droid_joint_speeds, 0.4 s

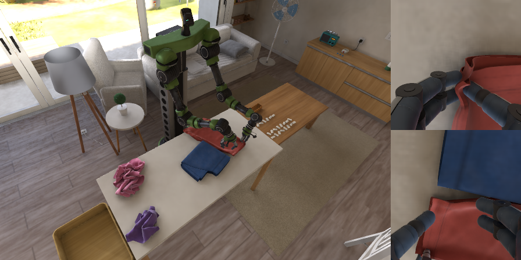R joints -6 18 102 14 -81 166, 613 -152 912, 1 7 -100, -92 -40 -3, 49, tips 0 -33 146, 12 32 147, -12 33 147. L joints -7 30 67 41 -95 94, 635 64 817, 0 0 -100, -12 -99 0, 0, tips 0 16 143, 12 -2 146, -12 0 146. Torso joints 599. Base. Camera 1020 -1048 2140, -42 51 -75, 73 68 5

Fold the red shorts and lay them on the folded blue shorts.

[-0.20, 0.05, -0.41, -0.10, 0.40, 0.09, 0.64, 0.000, -0.003, 0.002, 0.000, 0.002, 0.002, 0.000, -0.001, 0.002, 0.00, 0.00, 0.00, 0.00, 0.00, 0.00, 1.00, 0.000, 0.000, 0.000, 0.000, 0.000, 0.000, 0.000, 0.000, 0.000, 0.000, 0.000, 0.000, 0.000]
